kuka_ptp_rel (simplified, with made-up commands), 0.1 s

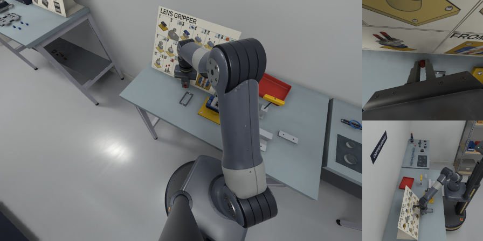R joints -47 53 61 0 66 27, 448 420 16, 1 0 -100, 35 -94 0, 15. Torso joints 457. Base. Head 30 64. Camera -6 186 611, 38 22 -90, 50 -87 0

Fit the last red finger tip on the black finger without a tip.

PTP_REL {A1 0.05, A2 -0.21, A3 -0.01, A4 0.00, A5 0.22, A6 -0.05}
GRIP(0.0)
